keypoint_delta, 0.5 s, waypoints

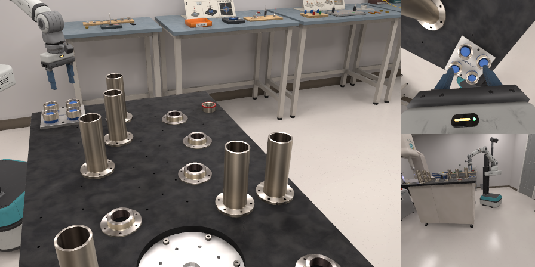R -519 476 1319, 1 100 0, -57 1 -82, 70. Base. Camera 1420, 0 46 89, 100 1 0

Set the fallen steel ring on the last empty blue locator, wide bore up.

R498503508499501501499501501 B500500500
